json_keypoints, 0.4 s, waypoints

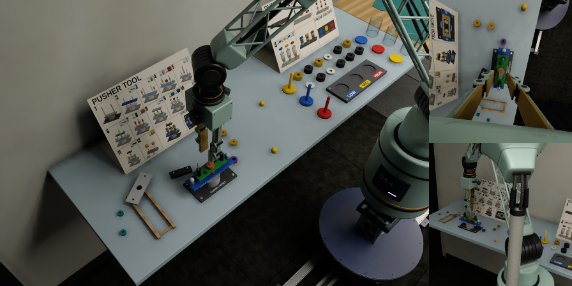R 654 -421 175, 1 -1 -100, 0 100 -1, 41. Base. Camera 1187 209 1197, -42 -48 -77, -75 66 0
{"arm": {"points": [653.3, -420.5, 295.3, 654.2, -451.7, 175.5, 654.4, -390.7, 175.1]}, "base": [0.0, 0.0, 0.000]}

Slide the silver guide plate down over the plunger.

{"arm": {"points": [703.7, -464.4, 315.5, 709.3, -506.9, 195.4, 698.6, -421.5, 195.5]}, "base": [0.1, 0.0, 0.000]}
